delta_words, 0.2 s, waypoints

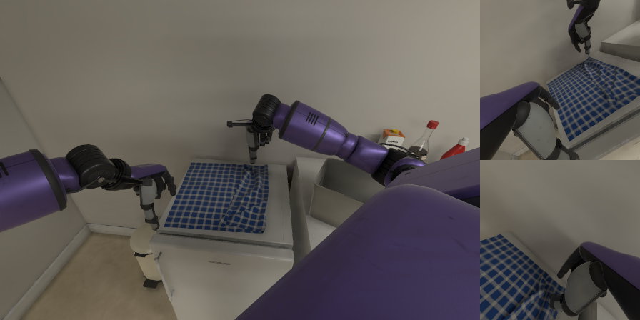R 65 586 896, -1 100 3, -3 -3 100, 31, tips 27 43 218, 27 123 220, 11 76 130, -17 70 116, -38 68 104. L -281 611 576, 14 99 -1, -11 1 -99, 96, tips 26 1 218, 26 -165 220, 11 -76 130, -17 -71 116, -37 -69 104. Head -38 34. Camera 725, 1 57 82, 100 -1 0

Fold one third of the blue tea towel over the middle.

R right 2 down 26 away 20 cw 5 tipright 1 close 7t499505500i499495500m500500500r500500500l500500500 L right 0 tipaway 0 close 1t500499500i500501500m500500500r500500499l500500500 E500499
